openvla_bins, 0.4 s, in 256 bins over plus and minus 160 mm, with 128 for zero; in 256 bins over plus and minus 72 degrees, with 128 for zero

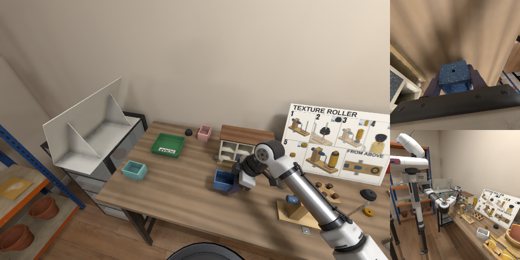R 146 211 606, -33 66 68, -25 63 -73, 56. Base. Camera 616, 0 -76 -65

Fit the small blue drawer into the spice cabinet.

128 127 127 128 128 128 107 128 128 128
